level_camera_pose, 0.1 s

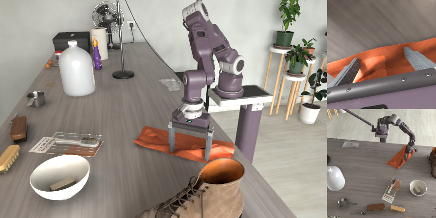R 85 496 683, 0 100 -1, -92 0 38, 110. Camera 510, 0 44 90, 100 0 0
R521624421500600499408500538110

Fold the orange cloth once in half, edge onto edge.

R522625423500600500415500552110
